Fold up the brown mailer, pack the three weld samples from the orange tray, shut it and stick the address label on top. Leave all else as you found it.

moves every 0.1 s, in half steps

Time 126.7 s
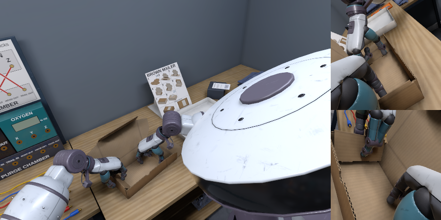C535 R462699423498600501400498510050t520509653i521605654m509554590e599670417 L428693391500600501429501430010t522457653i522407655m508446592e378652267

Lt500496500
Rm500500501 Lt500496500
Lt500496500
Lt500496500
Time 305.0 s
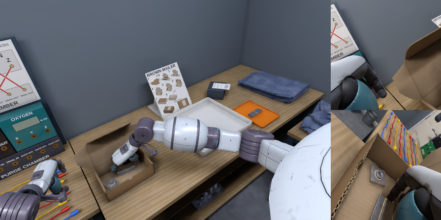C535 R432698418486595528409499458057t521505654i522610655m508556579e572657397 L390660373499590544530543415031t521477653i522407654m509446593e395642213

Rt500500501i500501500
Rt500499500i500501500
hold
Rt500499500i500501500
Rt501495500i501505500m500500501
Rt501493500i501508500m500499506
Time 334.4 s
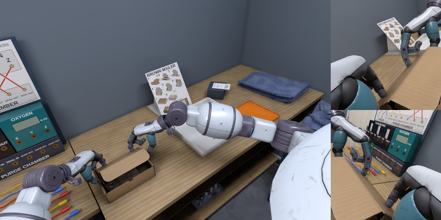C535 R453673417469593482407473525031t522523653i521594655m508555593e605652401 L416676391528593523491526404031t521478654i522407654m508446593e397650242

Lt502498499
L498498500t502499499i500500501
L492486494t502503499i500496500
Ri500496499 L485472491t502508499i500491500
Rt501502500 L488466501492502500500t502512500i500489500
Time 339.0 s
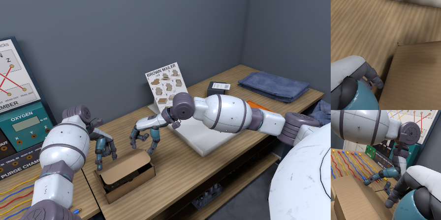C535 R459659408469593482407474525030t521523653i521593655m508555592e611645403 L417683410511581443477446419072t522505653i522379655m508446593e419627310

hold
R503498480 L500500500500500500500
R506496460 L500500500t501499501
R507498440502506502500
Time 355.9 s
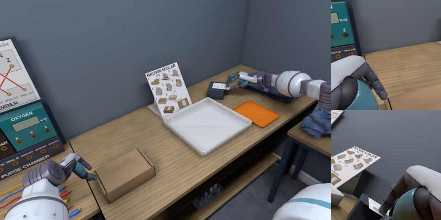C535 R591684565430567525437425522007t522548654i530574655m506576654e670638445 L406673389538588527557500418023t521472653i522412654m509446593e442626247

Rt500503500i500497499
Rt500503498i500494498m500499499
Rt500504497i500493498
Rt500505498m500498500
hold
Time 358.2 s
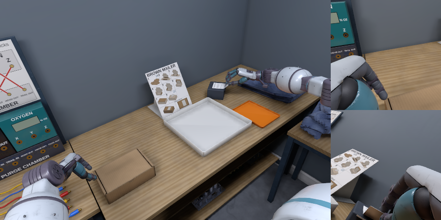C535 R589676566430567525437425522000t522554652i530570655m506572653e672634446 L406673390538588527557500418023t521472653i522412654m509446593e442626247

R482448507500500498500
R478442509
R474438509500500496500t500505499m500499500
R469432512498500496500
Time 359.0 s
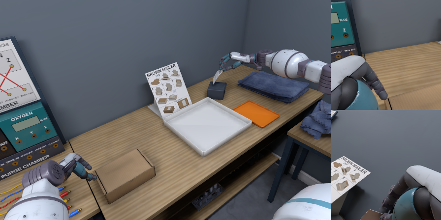C535 R577651570433571523433430524000t522553652i530568654m506572654e667619450 L406673389538588527557500418023t521472653i522412654m509446593e442626247

R490482505500500498500
hold
hold
hold
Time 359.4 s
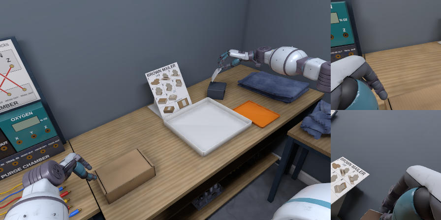C535 R576649571434572523432430524000t522553652i530568654m506572654e665618450 L406673390538588527557500418023t521472653i522412654m509446593e442626247

hold
R477502487500506502500
R456502472500512506500
R441502451500516508500e575504482
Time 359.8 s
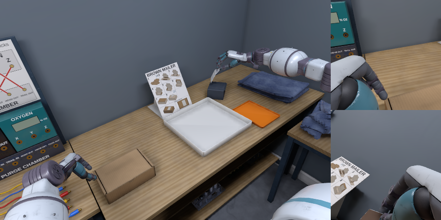C535 R571649568434571525434429527000t522553652i530568654m506572654e671619449 L406674390538588527557500418023t521472653i522412654m509446593e442626247

R438498435498518508500
R441498415496520508500
R450496403496520508500m500497498
R464494394496518506500
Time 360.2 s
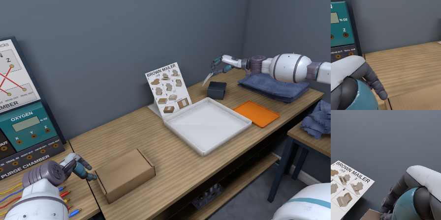C535 R560649552435568533443427537000t522553652i530568654m506572654e687620444 L406674389538588527557500418023t521472653i522412654m509446593e442626247

R474494391494514502500
R484496391494512500500
R490498390494512500500
R496500390494512498500
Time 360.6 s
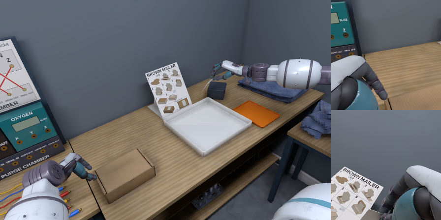C535 R557648529438569538448428546000t522553652i530568654m506572653e701619438 L406673389538588527557500418023t521472653i522412654m509446593e442626247

R502500392494510498500
R506498391494510496500
R510500393492508496500e539482478
R488500401494508496500e518486491
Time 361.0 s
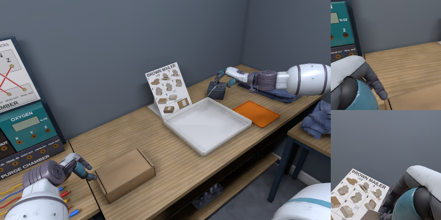C535 R558648509442571539451431553000t522553652i530568654m506572653e711618433 L406673390538588527557500418023t521472653i522412654m509446593e442626247

R461504410496508498500e484500509
R433506418498510498500
R422508424498510498500
R418508425500510498500e426522538
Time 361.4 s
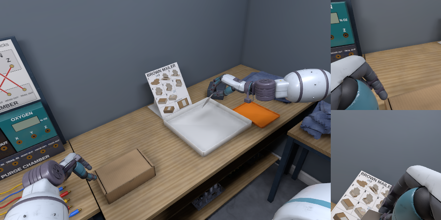C535 R548649488446573542454433558000t522553652i530568654m506572653e704620437 L406673389538588527557500418023t521472653i522412654m509446593e442626247

R420506424500510498500e418522539
R419506422500510500500e410524537
R419506422500510500500e402526536
R419506422500510498500e394528532
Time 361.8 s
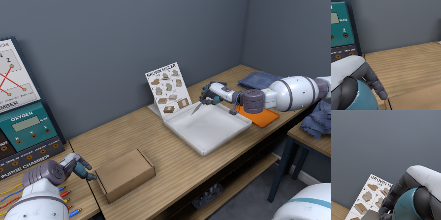C535 R532650472449573545458433562000t522553652i530568654m506572653e686625444 L406673389538588527557500418023t521472653i522412654m509446593e442626247

R417506423500510498500e385530529
R417506423500510500500t501505498m500496498e379528523
R419508422500512500500e373528517
R419506422500512498500e368528510
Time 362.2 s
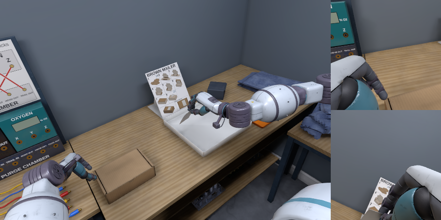C535 R515652456453574549463434565000t522553652i530568654m506571653e661631449 L406673390538588526557500418023t521472653i522412654m509446593e442626247

R419506422500510498500e366528502
R418506425500510498500e366526496
R418508427500510498500e367524488
R414506429502508500500e369518479
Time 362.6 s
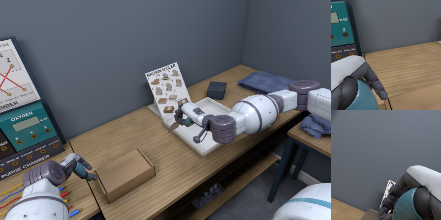C535 R499653440458574551467434568000t522553652i530568654m506571653e634637448 L406674390538588526557500418023t521472653i522412654m509446593e442626247

R412506431502506500500e372516473
R412506435500506500500e376514467
R412504435500506500500e380512461
R410502435500506500500e383510455
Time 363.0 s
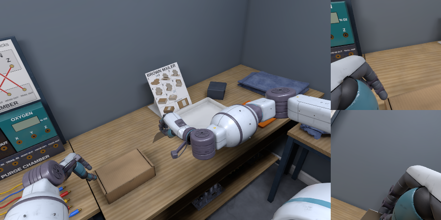C535 R483654428460574553470434569000t522553652i530568654m506571652e608640441 L406674390538588526557500418023t521472653i522412654m509446593e442626247

R412504435500506500500e385510448
R412504435500506500500e391506444
R412506435502506500500e394504438
R412504433502506500500e398502434
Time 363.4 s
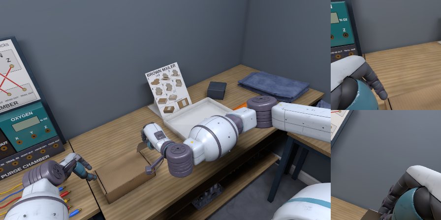C535 R464655414463575555473434571000t522553652i530568654m506571652e584641428 L406673390538588527557500418023t521472653i522412654m509446593e442626247

R414506435500506500500e404502429
R419506447500504502500e418500435
R428506466500504502500e437498446 L502502502
R448512497e462500466 L521524515
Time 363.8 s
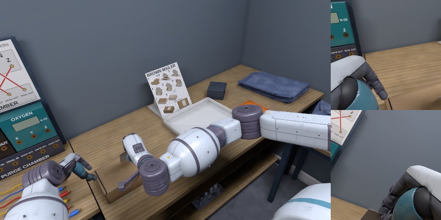C535 R445657401465574557477434572000t522553652i530568654m506571652e567641414 L406674389538588527557500418023t521472653i522412654m509446593e442626247

R463514526e487500489 L542550530
R476514537 L538560526
R486510533 L517552513
R493506516t500505499i500494498m500498499 L502534502
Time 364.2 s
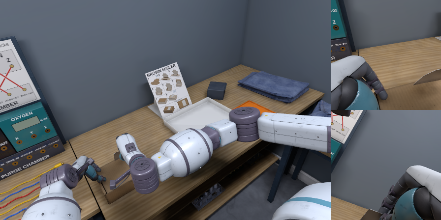C535 R439659405466574557477434572000t522553652i530568654m506571652e565641412 L412683394538588526557500418023t521472653i522412654m509446593e442630249

Rt500503500i500496499m500499500 L500522498
R500502500
Rt500503499 Lt499499500i499500500
L500520500t500495500i500505500m500500498
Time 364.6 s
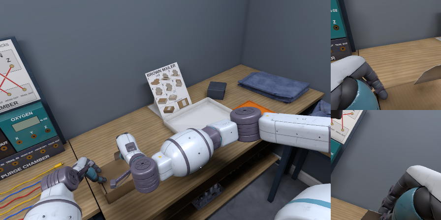C535 R439659406465574557477434572000t522552653i530568655m506572653e565642413 L412684394538588528557501418022t522471653i523412654m509446593e442630249

Rt500505498i500494498m500497499 Lt500491499i500509499m500501496
Lt500489498i501510498
Lt499494499i500509499m500500496
Lt499501500i500506499m500500496
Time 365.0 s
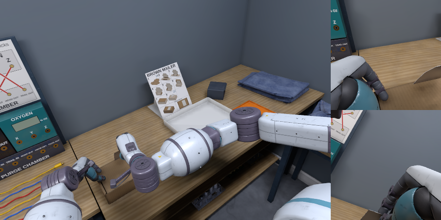C535 R439660407465574557477434572000t522552652i530568654m506571653e565642413 L412685394538588528557502418010t523462651i524417654m509447589e442630249

R496502502 Lt498504501i499500500m500500496
Lt499506501i499499500m500500496
R496502500 Li499498501m500499498
Lt499507502i499497501m500499500
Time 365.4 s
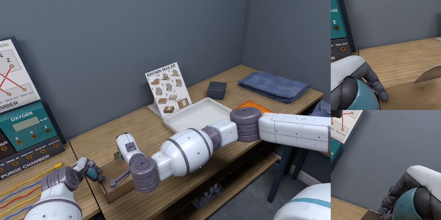C535 R439660407465574557477434572000t522552652i530567654m506571653e565642413 L412685394538588528557502418011t523463652i524417653m509446584e442630249

Lt498507501m500499502
R498504502 Lm500500503
R498512502 Lt498506501i499497501m500500504
R498520502
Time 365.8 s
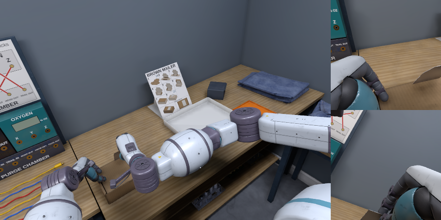C535 R439660407465574557477434572000t522552652i530567654m506571653e565642412 L412685394538588528557502418015t523466652i523417654m509446587e442630249

R498528500 Lm500500503
R500530496e502510498
R505528488i499495498m500498499e502508498 Lm500500502
R509524483t501506498
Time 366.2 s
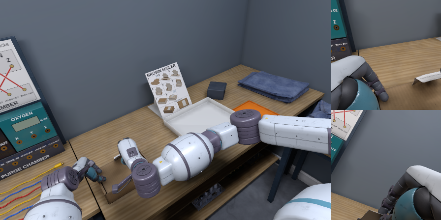C535 R440666405465574557477434572000t521551653i530567654m506571653e565645412 L412685394538588528557502418015t523466652i523417654m509446590e442630249

R511524481 Li499496501
R511526481i500496499
R509528483
R507530488
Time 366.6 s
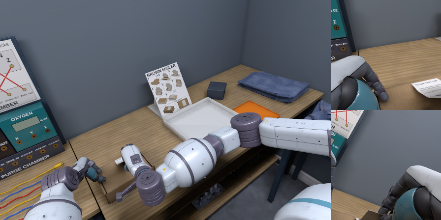C535 R442671401465574557477434572000t521551653i530567654m506571653e566648411 L412685394538588528557502418015t523467652i523417654m509446590e442630249

R505532490
R505534490e507534488
R504534492e511544483 Lm500500501
R504532494
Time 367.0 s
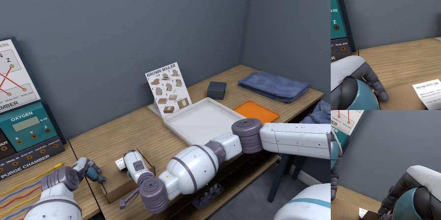C535 R444677399465574557477434572000t521551653i530567654m506571653e568655408 L412685394538588528557502418015t523467652i523417654m509446591e442630249

R502526496
R500520498
hold
Rt501508498i499495498
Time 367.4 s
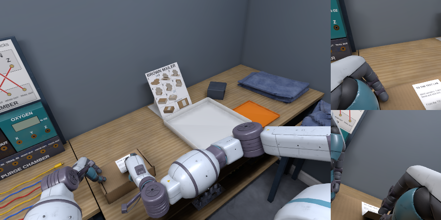C535 R445680398465574557477434571000t521551653i530567654m505571653e569658407 L412685394538588528557502418016t523467652i523416654m509446591e442630249

Rt501509498i499494498m501497499
Rt502509497
Rt501506498i500496499m500498499
R496502504t500501500i500499500m499499500
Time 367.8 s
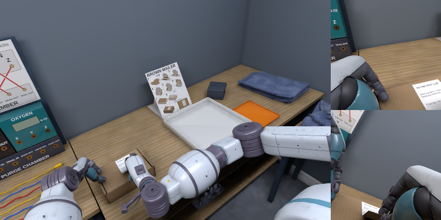C535 R445680398465574557477434571000t521552653i529567655m506572653e569658407 L412685394538588528557502418016t523467652i523416654m509446591e442630249

R496500504t500499500i500501500m499500500
R496498504t500499500m500501500
R496496502t500499500i500502500m500501500
R496494500t500499500m500502500
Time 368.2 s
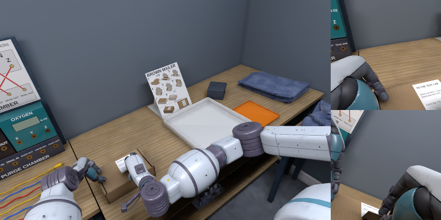C535 R445680399465574557477434572000t521549653i529568655m505572653e569657408 L412685394538588528557502418016t523467653i523417654m509446591e442630249

R498494498t500496500i500504500m500505500
R498496500t501488499i500508500m500508500
R498500500t501486499i500508500m500507501
R500502496t502487499m500504501
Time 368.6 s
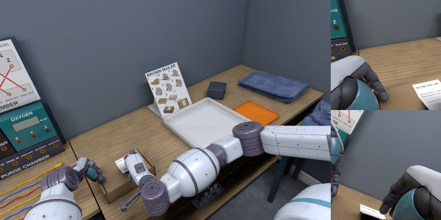C535 R445678398465574557477434572013t520543653i529574654m505579653e569657408 L412685394538588528557502418016t523467653i523417654m509446591e442630249

R505502488t502491500m500500501
R509500479
R513500477t500501501m501498500
R511502479t499505501m500498500
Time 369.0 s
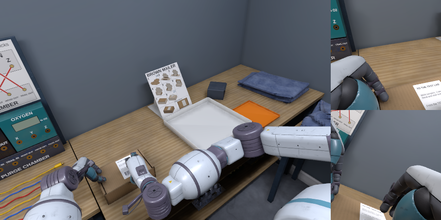C535 R447678395465574557477434572026t522533652i530577655m506580655e569658407 L412684394538588528557501418016t522467653i524417654m509446591e442630249

R513502479m500498500e505522490
R513502477e507532486
R513502477e505524488
R511500481t500501500
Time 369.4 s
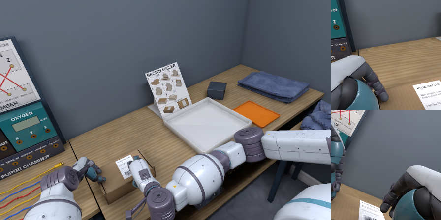C535 R450678390465574557477434572020t521537653i530577655m506578654e570663405 L412684394538588527557501418016t522467653i524417654m509446591e442630249

R507502490
R502504496
hold
hold
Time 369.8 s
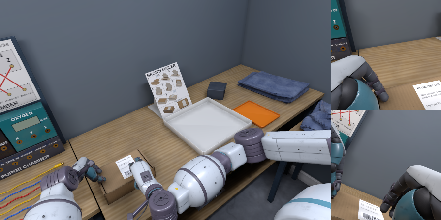C535 R451678388465574557477434572019t521538653i530577655m506578654e570663405 L412684394538588527557501418016t522467653i524417654m509446591e442630249

hold
R494494504500494494500t500503500i500497500m500497500
R490486509497486488500t500505500i500495500m500495500
R487478513495480482500t500503499i500498499m500499499
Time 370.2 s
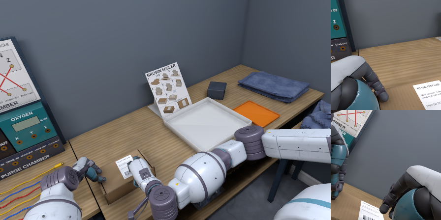C535 R450676389466576554469436570012t521541653i529574655m506574655e571662407 L412684394538588528557501418016t522467653i524417654m509446591e442630249

R483478521493476478500t501513496i500492497m500496498
R470480542485482479500t500501500i500499500m500499500e506454536
R458490563477490479500t501506499i500496500m500497500e494430536
R447500581475496481500t501513496i500492498m501495499e486412535
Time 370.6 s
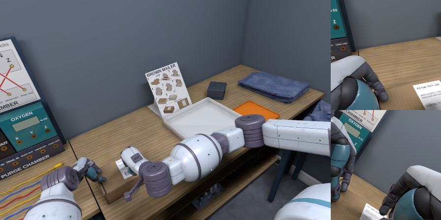C535 R444673398473587542452450572003t522548652i529570654m506572654e571652413 L412684394538588528557501418016t522467653i523417654m509446591e442630249

R443510587477498485500t500497501i500502501m500500501e484416527
R449520583481498491500e485434517
R456530571486500495500e488466505
R469534548m500501500
